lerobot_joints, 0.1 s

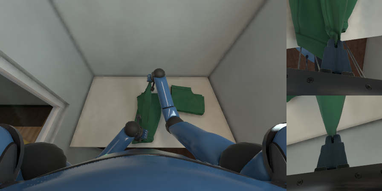R joints -13 26 85 2 -79 14, 679 -64 206, 50 16 -85, -4 99 16, 3. L joints -46 -18 132 6 -101 -145, 252 0 152, 7 -23 -97, -24 -95 21, 3. Torso joints 766. Base. Head 0 57. Camera 100 0 879, 54 0 -84, 0 -100 0
{"right_j1.pos": -13.5, "right_j2.pos": 25.9, "right_j3.pos": 84.6, "right_j4.pos": 2.2, "right_j5.pos": -79.3, "right_j6.pos": 14.1, "right_grip.pos": 3, "left_j1.pos": -46.3, "left_j2.pos": -18.4, "left_j3.pos": 132.2, "left_j4.pos": 6.5, "left_j5.pos": -101.0, "left_j6.pos": -145.2, "left_grip.pos": 3, "t1.pos": 766.5, "forward.pos": 0.0, "left.pos": 0.0, "turn_left.pos": 0.0, "pan.pos": 0.0, "tilt.pos": 57.2}

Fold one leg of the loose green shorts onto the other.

{"right_j1.pos": -10.2, "right_j2.pos": 24.6, "right_j3.pos": 83.0, "right_j4.pos": 5.1, "right_j5.pos": -77.2, "right_j6.pos": 11.9, "right_grip.pos": 6, "left_j1.pos": -49.1, "left_j2.pos": -17.4, "left_j3.pos": 128.9, "left_j4.pos": 5.6, "left_j5.pos": -97.9, "left_j6.pos": -147.1, "left_grip.pos": 2, "t1.pos": 766.5, "forward.pos": -0.1, "left.pos": -0.2, "turn_left.pos": 0.0, "pan.pos": -0.1, "tilt.pos": 57.3}
